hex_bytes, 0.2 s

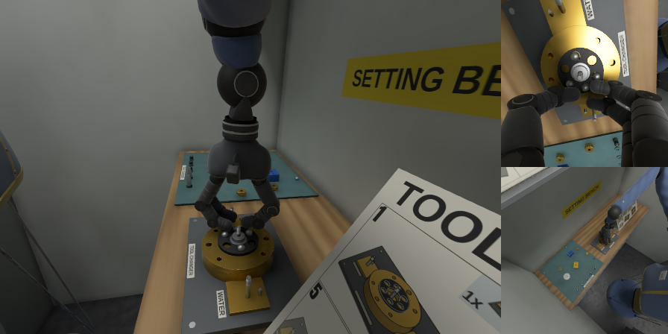R -13 272 374, 0 100 0, -99 0 14, 12, tips 0 -18 158, 15 18 160, -15 14 160. Camera 328, 2 37 93, 100 -5 0

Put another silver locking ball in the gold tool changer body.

800800800800800800EC7800800800800800800800800800
